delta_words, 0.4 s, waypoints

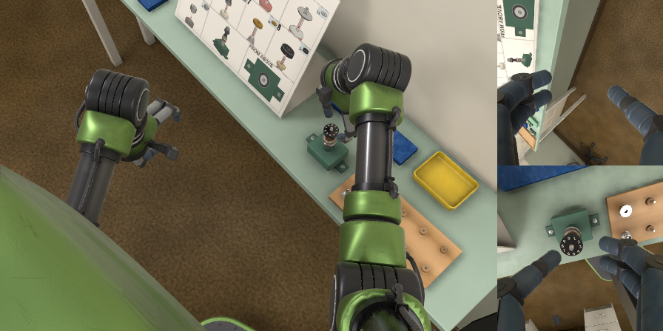R 124 843 507, 2 100 -4, 52 -4 -85, 40, tips 0 -29 146, 12 28 147, -12 28 147. L -214 822 482, 20 82 53, -48 56 -68, 60, tips 0 39 146, 12 -38 146, -12 -38 146. Base. Camera 1867, -5 89 44, 100 6 0

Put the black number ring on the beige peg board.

R left 10 down 8 away 10 tipaway 0 open 1t500500500i500500500m500500500 L near 1 tipaway 0 open 1t500500500i500499500m500499500 B500500500
